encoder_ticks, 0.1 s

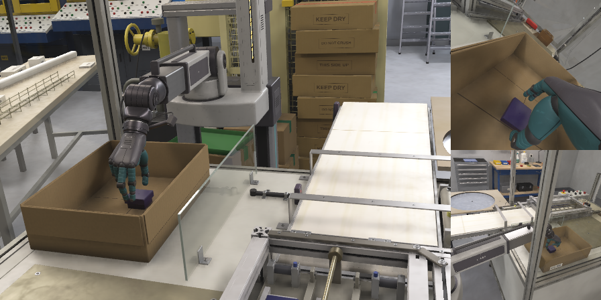R joints -8 94 163 -5 -58 9, 794 104 32, -1 0 -100, 100 1 -1, 73, tips 15 4 122, 24 91 122, 7 91 123, -8 31 76, -18 32 66. Torso joints 605. Camera 1824 722 574, -88 -32 -36, -32 95 -7
1958,3120,163,1988,1389,2148,73,15,4,122,24,91,122,7,91,123,-8,31,76,-18,32,66,605

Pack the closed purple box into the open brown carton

1959,3169,167,1990,1340,2143,73,15,4,122,24,91,123,7,91,123,-8,32,78,-18,32,70,605
